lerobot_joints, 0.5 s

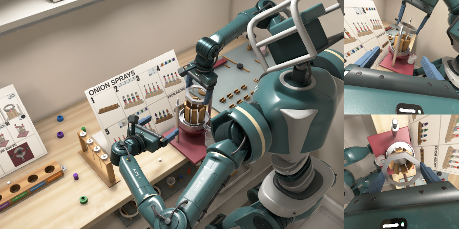R joints 112 2 -92 99 -77 84 5, 358 88 222, 15 5 -99, 99 2 15, 87. L joints 131 113 -135 118 -30 65 -83, 327 282 203, 25 -95 -21, -97 -25 0, 109. Torso joints 402. Base. Camera -398 806 1057, 58 -46 -67, -64 -77 -3
{"right_j1.pos": 112.1, "right_j2.pos": 2.4, "right_j3.pos": -92.0, "right_j4.pos": 99.4, "right_j5.pos": -77.3, "right_j6.pos": 83.6, "right_j7.pos": 5.4, "right_grip.pos": 79, "left_j1.pos": 130.9, "left_j2.pos": 112.8, "left_j3.pos": -135.5, "left_j4.pos": 118.3, "left_j5.pos": -29.8, "left_j6.pos": 64.9, "left_j7.pos": -83.2, "left_grip.pos": 99, "t1.pos": 402.0, "forward.pos": 0.0, "left.pos": 0.0, "turn_left.pos": 0.0}

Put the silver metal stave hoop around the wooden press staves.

{"right_j1.pos": 109.8, "right_j2.pos": 2.4, "right_j3.pos": -94.5, "right_j4.pos": 101.1, "right_j5.pos": -80.6, "right_j6.pos": 80.9, "right_j7.pos": 6.7, "right_grip.pos": 73, "left_j1.pos": 130.9, "left_j2.pos": 112.8, "left_j3.pos": -135.5, "left_j4.pos": 118.4, "left_j5.pos": -29.8, "left_j6.pos": 64.8, "left_j7.pos": -83.2, "left_grip.pos": 99, "t1.pos": 402.1, "forward.pos": 0.0, "left.pos": 0.0, "turn_left.pos": 0.0}
